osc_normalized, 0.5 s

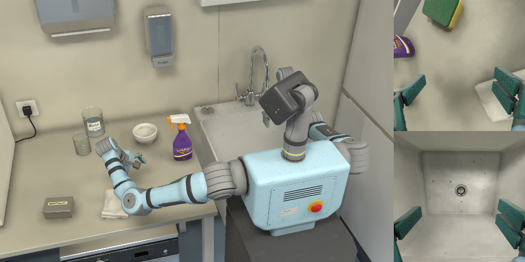R 552 -212 984, 0 0 -100, 0 100 0, 120. L 432 423 934, 24 -40 -88, -70 56 -44, 111. Camera -833 472 2077, 78 -18 -60, -24 -97 -2

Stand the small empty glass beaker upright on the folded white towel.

[0.000, 0.000, 0.000, 0.000, 0.000, 0.000, -1.00, -0.090, -0.202, -0.004, -0.375, 0.162, 0.381, -0.76]
